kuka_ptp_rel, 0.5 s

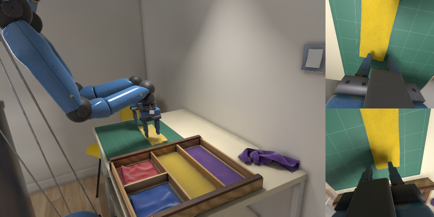R joints -17 17 83 -1 -98 -71, 528 -81 844, 3 0 -100, 100 -4 3, 47. L joints -13 17 83 0 -98 -79, 535 114 845, 4 0 -100, -100 4 -4, 47. Torso joints 725. Base. Camera 195 -1021 1286, 37 88 -31, 91 -41 -7

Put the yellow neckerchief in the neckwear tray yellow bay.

R: PTP_REL {A1 0.09, A2 -0.52, A3 -3.90, A4 -0.02, A5 5.10, A6 -0.04}
L: PTP_REL {A1 -0.09, A2 -0.65, A3 -3.84, A4 -0.05, A5 5.15, A6 0.15}
